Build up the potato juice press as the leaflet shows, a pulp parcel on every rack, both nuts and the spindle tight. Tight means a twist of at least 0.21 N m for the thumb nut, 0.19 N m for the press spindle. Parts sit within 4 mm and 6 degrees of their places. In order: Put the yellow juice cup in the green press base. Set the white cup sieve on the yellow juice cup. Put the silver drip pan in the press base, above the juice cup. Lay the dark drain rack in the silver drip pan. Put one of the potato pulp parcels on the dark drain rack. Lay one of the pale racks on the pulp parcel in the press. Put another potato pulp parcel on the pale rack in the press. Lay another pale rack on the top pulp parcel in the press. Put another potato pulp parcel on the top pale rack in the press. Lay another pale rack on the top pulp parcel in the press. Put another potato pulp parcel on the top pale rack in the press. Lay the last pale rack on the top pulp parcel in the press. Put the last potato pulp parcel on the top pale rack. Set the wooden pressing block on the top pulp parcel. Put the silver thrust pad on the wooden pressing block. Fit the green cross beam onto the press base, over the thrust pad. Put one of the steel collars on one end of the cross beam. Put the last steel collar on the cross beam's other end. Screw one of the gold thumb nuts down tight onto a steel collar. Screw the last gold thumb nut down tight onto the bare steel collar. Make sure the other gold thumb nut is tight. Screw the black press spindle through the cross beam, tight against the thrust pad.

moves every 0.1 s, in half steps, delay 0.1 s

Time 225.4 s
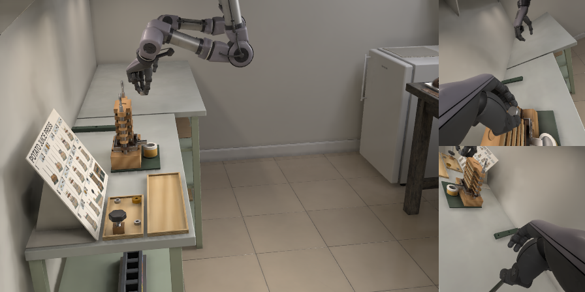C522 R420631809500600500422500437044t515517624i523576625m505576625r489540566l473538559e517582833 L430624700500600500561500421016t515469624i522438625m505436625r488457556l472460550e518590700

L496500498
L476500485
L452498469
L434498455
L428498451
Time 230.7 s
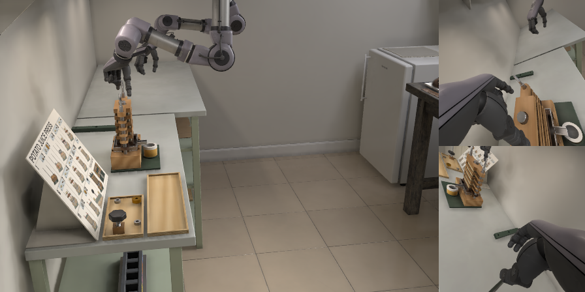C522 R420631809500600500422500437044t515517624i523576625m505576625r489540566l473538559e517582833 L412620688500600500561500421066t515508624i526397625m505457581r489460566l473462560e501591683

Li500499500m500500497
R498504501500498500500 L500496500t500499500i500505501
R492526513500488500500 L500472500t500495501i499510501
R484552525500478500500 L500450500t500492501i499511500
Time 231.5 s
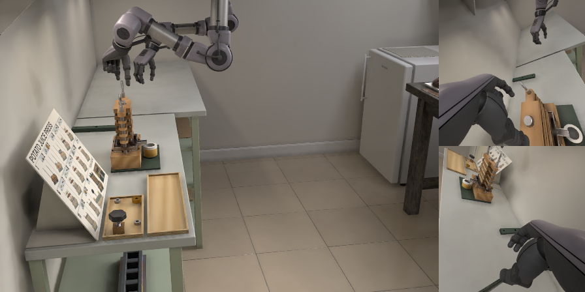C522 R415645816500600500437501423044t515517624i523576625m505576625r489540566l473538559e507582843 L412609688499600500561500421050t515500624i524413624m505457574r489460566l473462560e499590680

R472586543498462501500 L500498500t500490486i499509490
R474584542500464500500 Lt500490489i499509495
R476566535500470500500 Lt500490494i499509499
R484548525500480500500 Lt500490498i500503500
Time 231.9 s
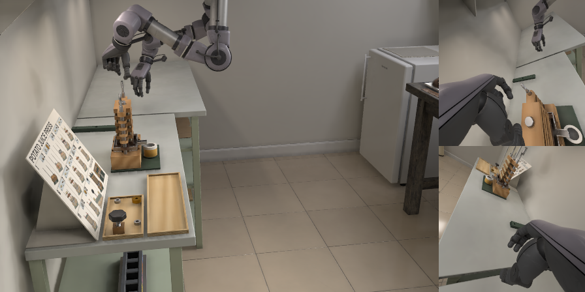C522 R410663825500600500459500409044t515517624i523576625m505576625r489540566l473538559e491584845 L412608688500600500561500421029t515486611i523426610m505457574r489460566l473462560e498590680

R494524512502490499500 Lt500496499i500501499
Lt501495498i500504498m500500499r500500499l500500499
Lt500502500i500502500m500499500r500501500l500501500
R500500500501500502500 Lt500499500m500500501r500500501
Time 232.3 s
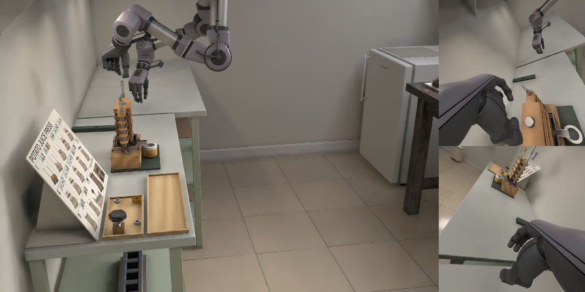C522 R407669828501600500468500405044t515517624i523576625m505576625r489540566l473538559e483585843 L412608688500600500561500421018t516477608i523431609m505457574r489460566l473462559e498590680

Lt500497499i500503499m500500499r500500499l500500499
Lt500499500i500499500m500501500r500499500l500499500
hold
Lt500501501i500498501m500500501r500500501l500500501
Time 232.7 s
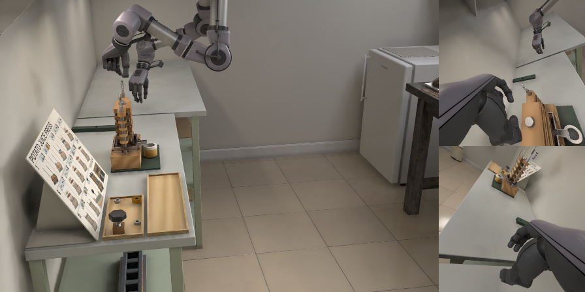C522 R407669828500600500469500405044t515517624i523576625m505576625r489540566l473538559e483585843 L412608688500600500561500421015t516475608i523433609m505457574r489460565l473462559e498590680

R502500499
hold
hold
hold
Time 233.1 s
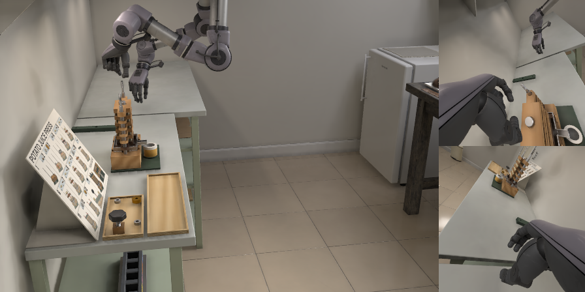C522 R408669828500600500468500405044t515517624i523576625m505576625r489540566l473538559e484585843 L412608688500600500561500421016t516476609i523431610m505457575r489460566l473462560e498590679

B502501504
B507502515
B515504532
R496500498 B523506548
B529508560
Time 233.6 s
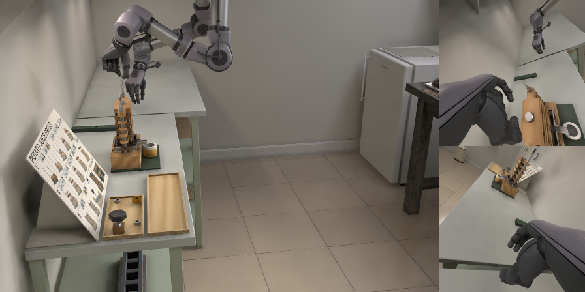C522 R402669823500600500473500404044t515517624i523576625m505576625r489540566l473538559e477585841 L413608684500600500565500424016t516476609i523431610m505457575r489460566l473462560e499590678

B532509568
B533509571
B533509570
B530508564
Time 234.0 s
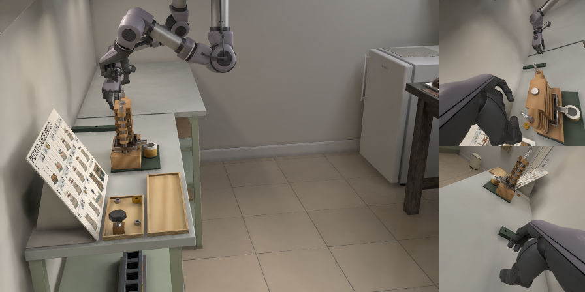C522 R379669797500600500491500400044t515517624i523576625m505576625r489540566l473538559e449585829 L416608662500600500578500437016t516476609i523431610m505457575r489460566l473462560e501590673

B525507552
B518505538
B510502521
hold
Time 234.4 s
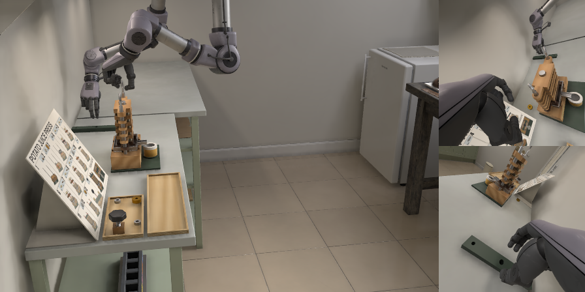C522 R363669772500600500507500400044t515517624i523576625m505576625r489540566l473538559e428585815 L421608645500600500587500450016t516476609i523431610m505457575r489460566l473462560e504590669

L502502503
hold
hold
hold
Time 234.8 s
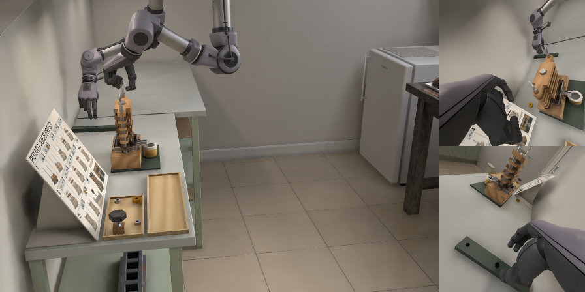C522 R363669770500600500508500400044t515517624i523576625m505576625r489540566l473538559e427585814 L422608644500600500587500451016t516476609i523431610m505457575r489460566l473462560e504590669

hold
R501526502
R502550503
R503558500
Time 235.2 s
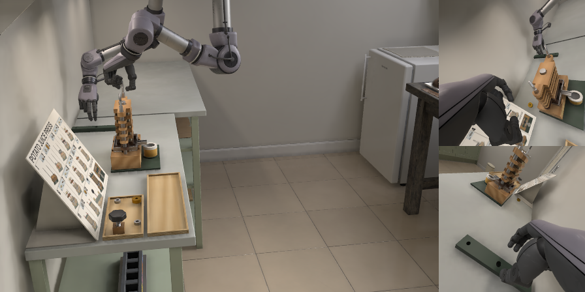C522 R363673771500600500508500400044t515517624i523576625m505576625r489540566l473538559e426585813 L421608644500600500587500451016t516476609i523431610m505457575r489460566l473462560e504590669

R501554502
R498542501
R500528500t500502500i500498500m500499500
R500516500t500506500i500495500m500495500
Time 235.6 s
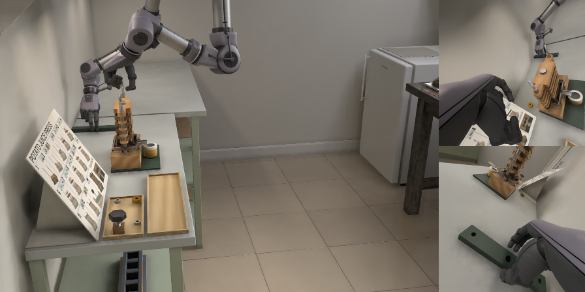C522 R363683771500600500508500400044t515517624i523576625m505576625r489540566l473538559e422587806 L422608644500600500587500451016t516476609i523431610m505457575r489460566l473462560e504590669

R500510500t500509500i499492500m500492500
R500504500t500511500i499490500m500490500
Rt500504500i500498500m500496500
Rt501507498i500498499m500499499r500500499l500500499
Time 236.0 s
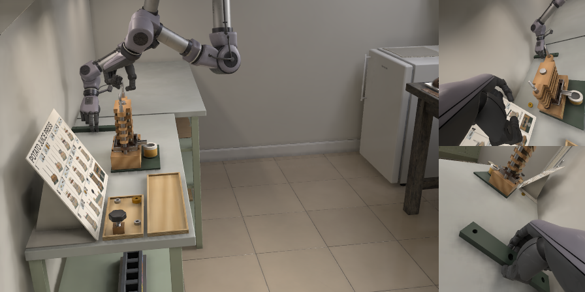C522 R363684771500600500508500400029t515524625i522568626m505568625r489540566l473538559e420587804 L421608644500600500587500451016t516476609i523431610m505457575r489460566l473462560e504590669

Rt502519494i499493497m500494497r500500497l500500497
R500494500t503529490i499487496m500489495 L503504498
R499468498r500500497l500500498 L518522484500494500500
R502436499500502500500t503529490i499484496m500485495r500500497l500500498 L534544469500486500500
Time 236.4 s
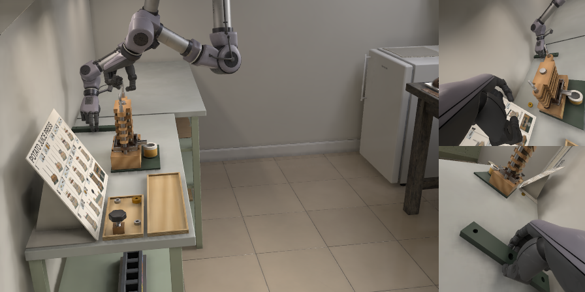C522 R363684771500600500508500400027t515527624i522568625m505568625r489540564l473538557e421587804 L422609643500600500587500451016t516476609i523431610m505457575r489460566l473462560e504590669

R514414502500512500500i499483495r500500497l500500498 L549562458500482500500
R529404506500522500500m500485494r500500497l500500498 L557572452500480500500
R544416505500532500500t504529489r500501497l500501498 L560576450500478500500
R546436501498536501500 L557574450500478500500
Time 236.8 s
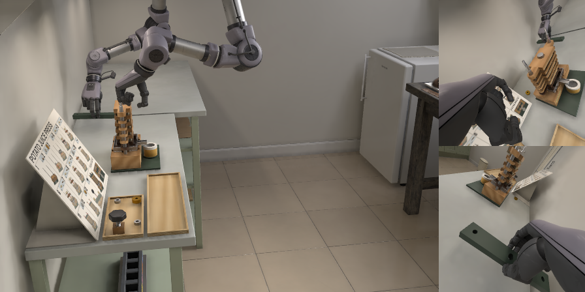C522 R368667772500600501497501400026t514526624i522567625m505568625r489540560l473538554e432585817 L433622634501600500593499463016t516476609i523431610m505457575r489460566l473462560e521585662

R542448499497536500500r500501498l500501498 L558574447498478501500
R536450498497536500500 L558574447498478501500
R523448498500538500500r500501498l500501498 L559578448498478501500
R514448495500538500500 L557576450500478500500
